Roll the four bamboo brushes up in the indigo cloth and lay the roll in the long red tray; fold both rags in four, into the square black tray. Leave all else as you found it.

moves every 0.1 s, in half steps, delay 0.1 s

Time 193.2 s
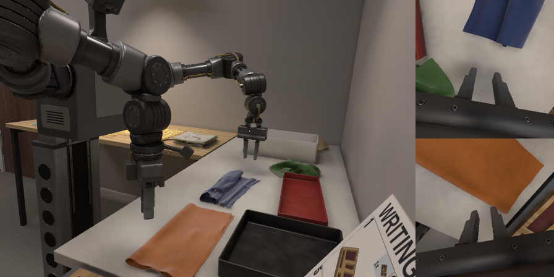C512 R467574393500600499539499408022e426481356 L544577523500600500408500538030e524484576

hold
hold
hold
R513500517500494500500 L500502493500502500500
R528502535500488500504 L500504484
R541504548500482500500 L500508477500504500500
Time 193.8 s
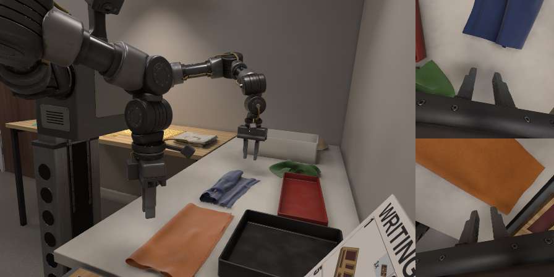C512 R470575396500600499543499410022e430481358 L544577521500600500408500539030e525485574

R550502553500480500500 L501510475502506501500
R556500562502478501500 L500508469502506501500
R559500568502474501500e572494560 L501506468500506500500
R563502573500472500500e574494568 L500508465499508502500
R568504576500472500500e572496574 L500510465499508502500
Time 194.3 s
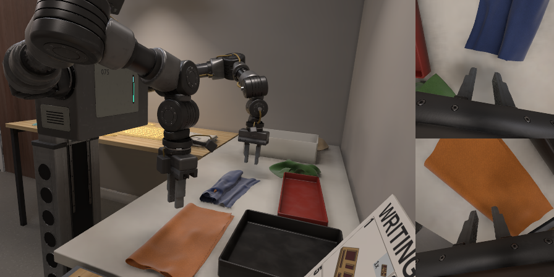C512 R485575412499600500562500421026e448481372 L545580513499600501410499544030e526486566

R570504577502472501503 L502510466500506500500
R572504578502472501500 L503508464500506500503
R568504576500472500500 L500508465502506501500
R567504575500472500497 L499510467502506501500
R563508570501472498500 L500510469500506500495
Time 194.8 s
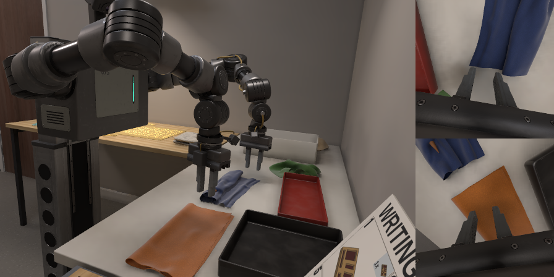C512 R504576433498600500580502440029e465482394 L545583504498600502413498549033e527488556

R558512566501474498500 L499510474500506500500
R554516561501478498500 L500510477500506500500
R549520558500480500500e530512579 L499512478
R543524549500482500500 L499510486500502500500
R535526542501486498500 L500510493500502500500
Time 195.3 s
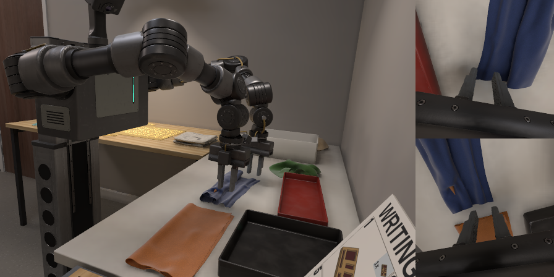C512 R518581449498600500590502457026e474486415 L545585499498600502415497553028e527490550

R526526530501490498500 L500510496
R517524518501494498500 L499510497
R508522507500496500500 L498510499
R502522501 L500512500
R500520500 L500514500
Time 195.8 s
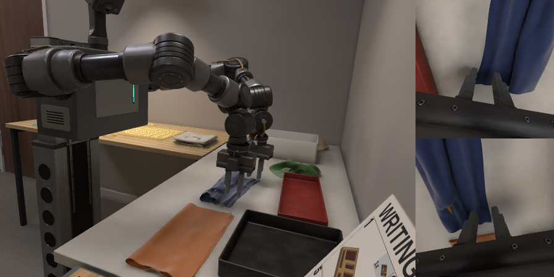C512 R522587453497600500593502463026e476492422 L545588498498600502416497553028e527492549

R500520500 L500514500
R500518500 L500510500
R500512500 L500506500
hold
hold
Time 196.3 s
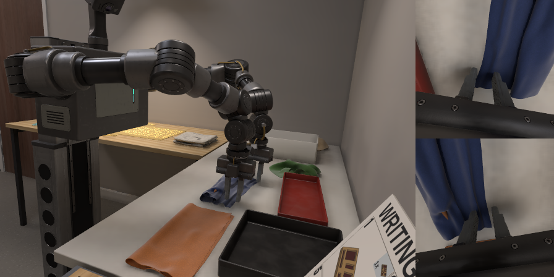C512 R522591453498600500593502463026e477495422 L545591498498600502416497553028e527494549

hold
R500506500 L500506500
R500512500 L500510500
R498514499 L500512500
R499512497500502500500 L500510500
R498508499
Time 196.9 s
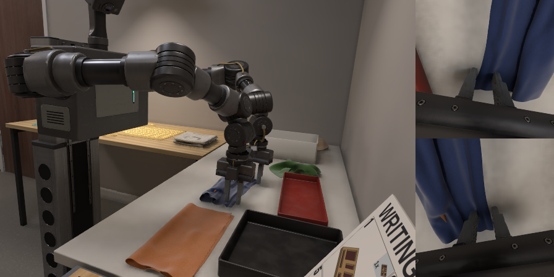C512 R522594453498600500593502462026e477496422 L545593498498600502415497553028e527496548

R498504499 L500504500
R498504499
R498504499500500500497 L500502500500500500497
hold
R497504501500500500497 L497500501502500501494
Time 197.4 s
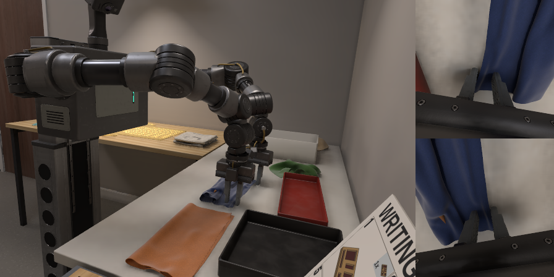C512 R522594453498600501592502462023e477497422 L545593498498600502415498553025e527496548

R497504501 L496500502
R497504501502500501497 L496500502499500502497
R495504501 L498500503499500502500
R495504501501500503496 L498500503502500501496
R492504502 L497500501502500501500
